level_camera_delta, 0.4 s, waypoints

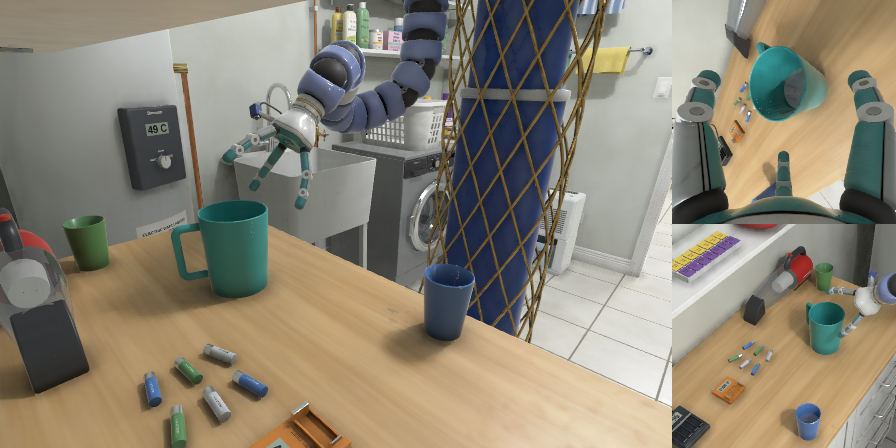R -133 177 672, -49 73 -47, 50 68 54, 142, tips 0 -82 147, 71 41 147, -71 40 146. Camera 362, 0 36 93, 100 -1 0

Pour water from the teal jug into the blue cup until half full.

done
